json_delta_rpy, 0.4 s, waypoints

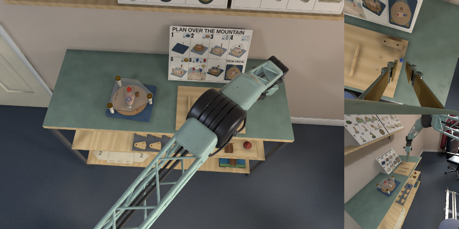R 905 -648 891, 17 3 -98, 13 -99 -1, 32. Base. Camera 219 -289 2021, 46 2 -89, 6 -100 1

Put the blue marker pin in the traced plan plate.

{"arm": {"position": {"x": 4.5, "y": 2.0, "z": -34.5}, "rotation": {"roll": -0.5, "pitch": -0.2, "yaw": -0.3}}, "base": {"forward": 0.1, "left": 0.2, "turn_left": 0.0}}
